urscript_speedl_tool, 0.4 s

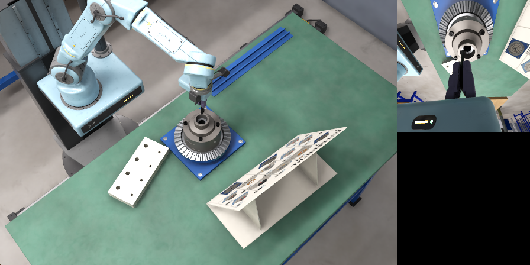R -36 1223 801, 0 100 0, 78 0 -63, 5. Base. Camera 1453, -3 87 49, 100 4 0

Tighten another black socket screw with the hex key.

speedl(in_tool([0.032, -0.023, 0.001, 0.00, 0.00, -0.73]), a=5)
rq_move(255)
set_base([0.000, 0.000, 0.000])
